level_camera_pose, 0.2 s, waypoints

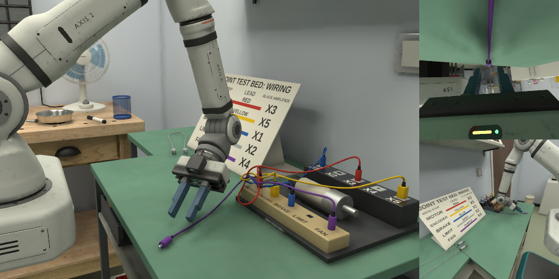R -52 328 668, -38 60 -70, 88 0 -48, 31. Base. Camera 372, 0 26 97, 100 -1 0
R487582417462560430588500452031 B500500500

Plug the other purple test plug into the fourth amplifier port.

R486582415462560430588499452031
